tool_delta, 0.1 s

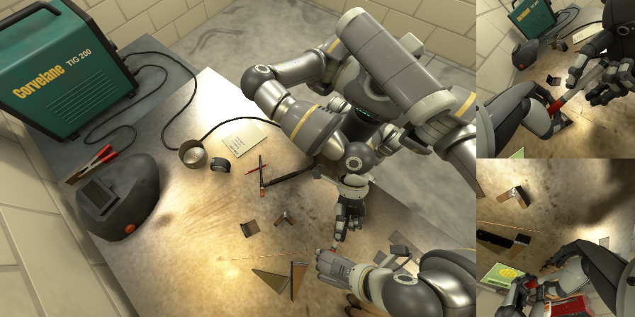R 196 580 46, -29 20 -94, 38 92 8, 34, tips 13 16 104, 20 63 105, 5 63 105, -9 34 56, -18 33 50. L 166 598 -7, 11 99 3, 90 -9 -42, 0, tips 16 -34 90, 17 -41 91, 5 -38 52, -9 -36 47, -18 -35 42. Camera 745, -8 90 42, 100 9 0

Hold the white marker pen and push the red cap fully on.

R500500500500500500499t500500500i500499500m500501500l500500500 L500500500t500492495i500507495m500500500r500501500l500500500
